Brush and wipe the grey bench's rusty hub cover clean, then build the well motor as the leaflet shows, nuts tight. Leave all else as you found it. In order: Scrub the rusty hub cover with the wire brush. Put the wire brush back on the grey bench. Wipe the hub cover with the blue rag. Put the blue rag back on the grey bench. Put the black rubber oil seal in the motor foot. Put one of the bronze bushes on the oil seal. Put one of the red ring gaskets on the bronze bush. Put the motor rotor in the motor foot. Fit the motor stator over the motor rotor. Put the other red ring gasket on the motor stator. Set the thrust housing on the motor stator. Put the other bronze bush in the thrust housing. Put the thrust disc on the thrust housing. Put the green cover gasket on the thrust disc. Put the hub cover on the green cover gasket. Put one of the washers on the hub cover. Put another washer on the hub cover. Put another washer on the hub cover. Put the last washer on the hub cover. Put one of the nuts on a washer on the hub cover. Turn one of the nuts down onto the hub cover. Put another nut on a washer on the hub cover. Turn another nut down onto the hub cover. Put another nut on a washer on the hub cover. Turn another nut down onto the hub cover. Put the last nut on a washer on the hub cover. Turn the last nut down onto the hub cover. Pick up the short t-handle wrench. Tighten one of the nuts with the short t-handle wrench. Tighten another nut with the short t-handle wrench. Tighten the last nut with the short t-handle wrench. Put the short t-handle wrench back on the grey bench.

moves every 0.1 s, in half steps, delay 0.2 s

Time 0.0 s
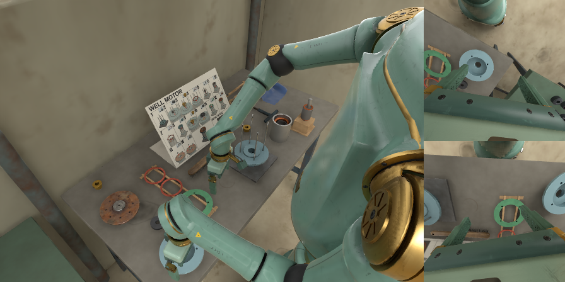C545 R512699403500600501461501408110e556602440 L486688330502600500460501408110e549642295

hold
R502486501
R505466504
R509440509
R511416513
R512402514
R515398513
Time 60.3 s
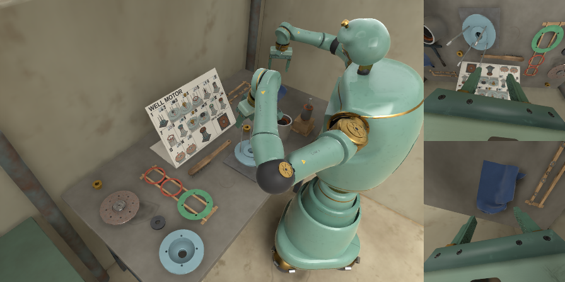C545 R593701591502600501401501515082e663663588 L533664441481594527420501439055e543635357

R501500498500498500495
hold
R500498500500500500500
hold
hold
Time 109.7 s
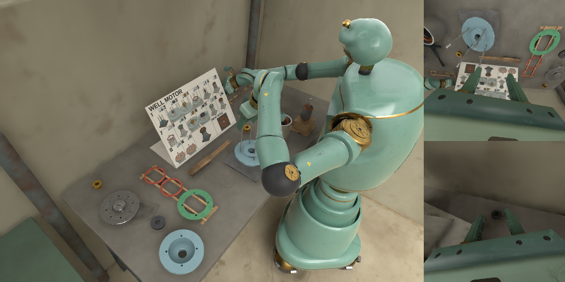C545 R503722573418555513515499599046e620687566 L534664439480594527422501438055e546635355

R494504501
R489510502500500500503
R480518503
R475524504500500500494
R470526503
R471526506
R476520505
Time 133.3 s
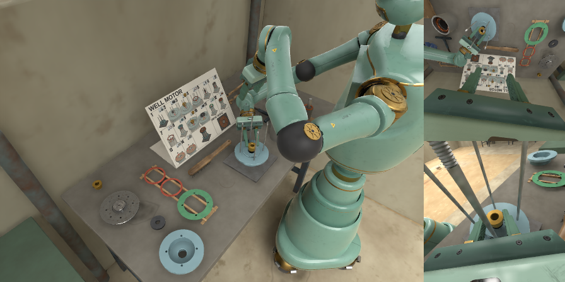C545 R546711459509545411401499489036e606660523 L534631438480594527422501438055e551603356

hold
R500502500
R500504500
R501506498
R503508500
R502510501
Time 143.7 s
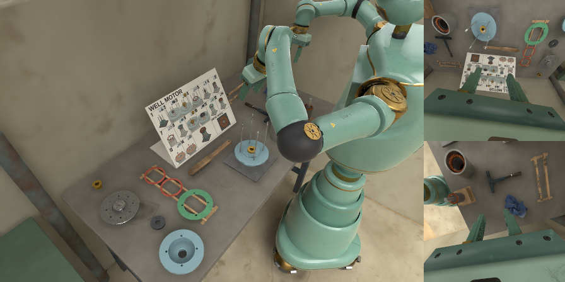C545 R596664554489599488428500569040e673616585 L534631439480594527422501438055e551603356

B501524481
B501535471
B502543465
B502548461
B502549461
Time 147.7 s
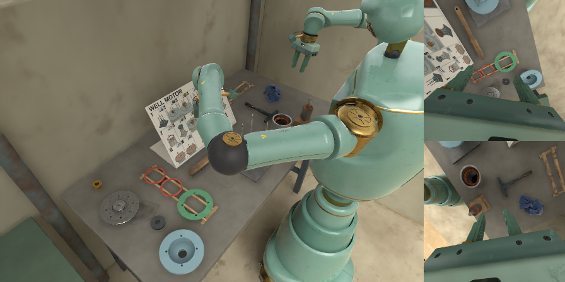C545 R599664533487599490443500582040e680616548 L499662423499600503524503403089e514608351

L482534494510466490500
L481536496514468491500
L481536496514468491500
L481536496514468491503
L481536496517468490500
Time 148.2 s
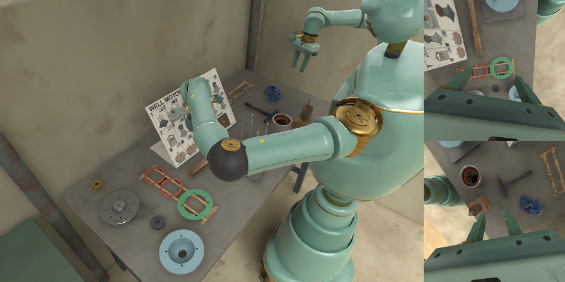C545 R599664533487599490443500582040e680616548 L494671422506599511553506415092e514613348

L478536496517466490500
L480536497516466492500
L480536497514468491503
L480536497514468491500
L481536496517468490500
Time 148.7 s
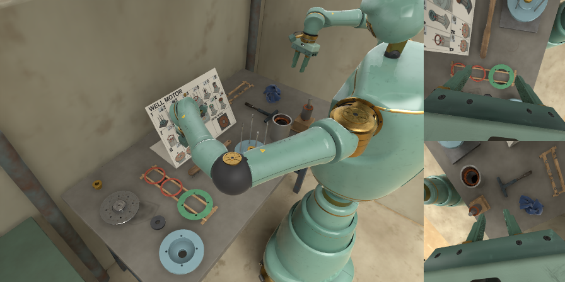C545 R599664533487599490443500582040e680616548 L489681421509596527576510436098e516618343

L481536496516468492500
L479536495514466491503
L478534496514466491500
L478536496517468490500
L478536496517468490500
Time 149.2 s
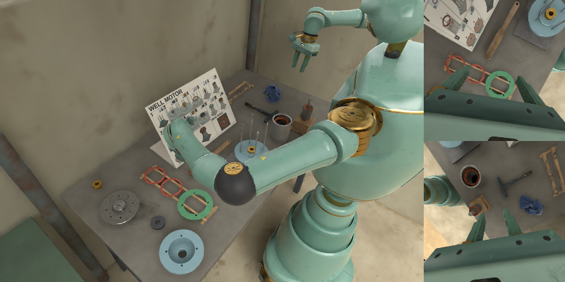C545 R599664533487599490443500582040e680616548 L483690420508591542592509463101e518622340

L478536496516468492503
L477536498514466491500
L477536498516468492500
L473538500518470496500
L472540502520470500500
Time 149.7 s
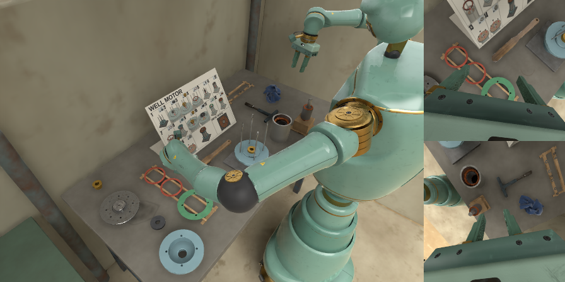C545 R599664533487599490443500582040e680616548 L477700420501583555600503493104e519627339

L469542505523470502500
L469542509525472506504
L467542511527472507500
L469538509524474508500
L480526503514482505497
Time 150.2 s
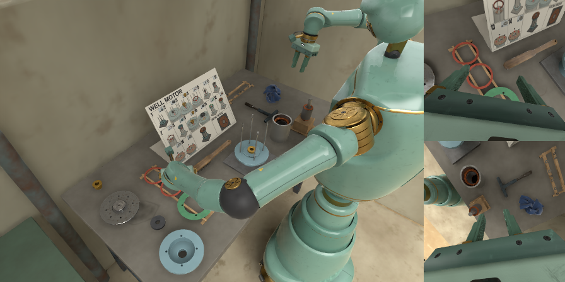C545 R599664533487599490443500582040e680616548 L469711421485571569598502519108e521636340

hold
hold
hold
hold
hold
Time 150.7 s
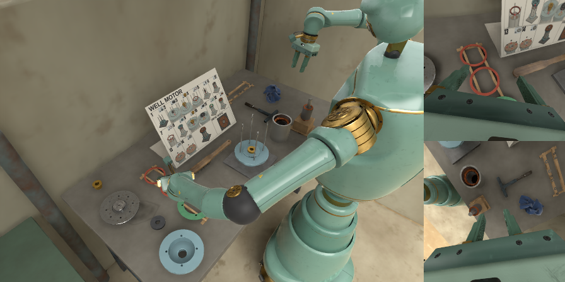C545 R599664533487599490443500582040e680616548 L466715422475564573595503530105e522641341

L486516505510490503500
L474532508519480504500
L474546506519478504500e534584518
L479544502515482503500e535578520
L490538497508490503500e527556520
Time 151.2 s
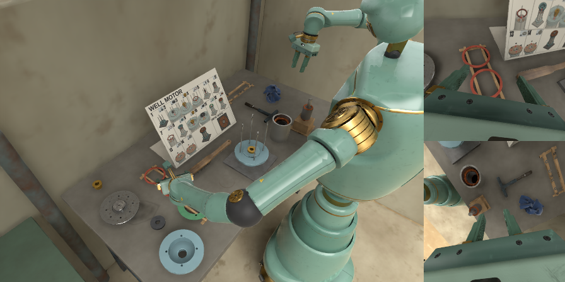C545 R599664533487599490443500582040e680616548 L462721423467556576592501539105e526651343

L496526499e517534515
L498514499e509516509
L500506500500498500500
hold
hold
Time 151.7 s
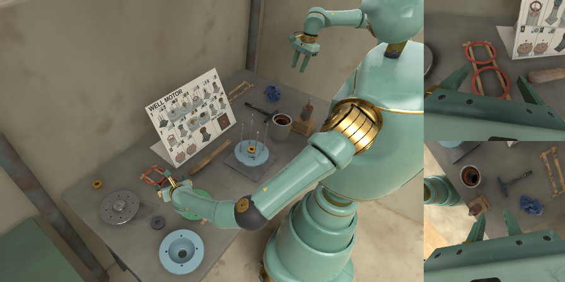C545 R599663533487599490443500582040e680616548 L460727423463553576590501544105e530659346

hold
L501502498
L501506498
L501512498
L501516498e511522513
L500518497
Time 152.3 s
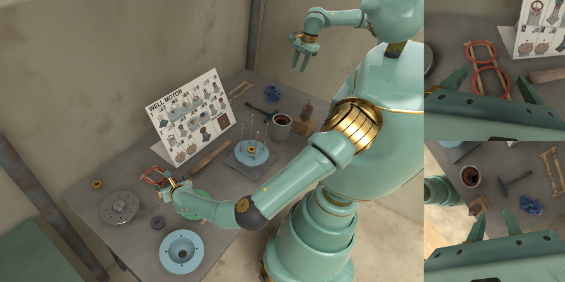C545 R599664533487599490443500582040e680616548 L460728423463553576590501544105e530660347

L500514497
L498510499
L502508501
hold
hold
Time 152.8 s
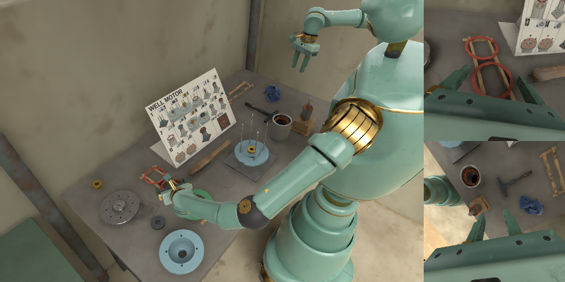C545 R599664533487599490443500582040e680616548 L460732422463553576590501544105e532664350

hold
L498498499500500500497
hold
L500498500500500500497
hold
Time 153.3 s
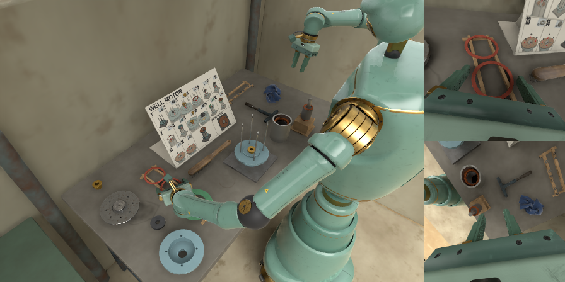C545 R599664533487599490443500582040e680616548 L460732422463553576590501544102e532664350

L500500500500500500497
L500500500
L500498500500500500497
hold
L501500498500500500497
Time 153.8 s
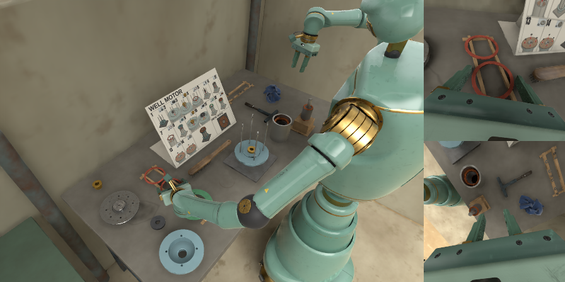C545 R599664533487599490443500582040e680616548 L460732422463553576590501544093e532664350

hold
L502500501500500500497
hold
L500498500500500500497
L501498498500500500497
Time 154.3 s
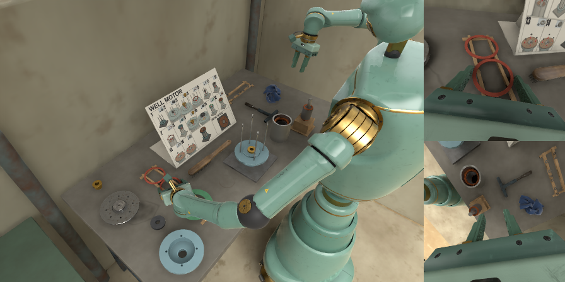C545 R599664533487599490443500582040e680616548 L460733423463553576590501544090e532664350

hold
L500500500500500500497
hold
hold
L501492498
L501482498
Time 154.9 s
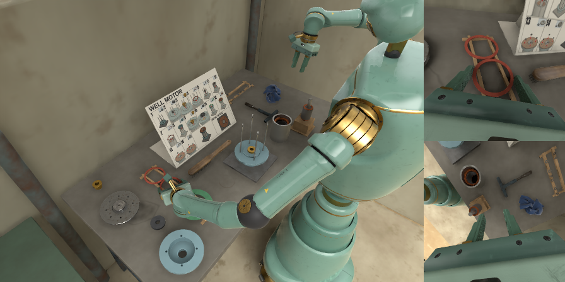C545 R599664533487599490443500582040e680616548 L460733423463553576590501544090e532664350

L501472498
L502464501
L500458500
L503460500
L500468500
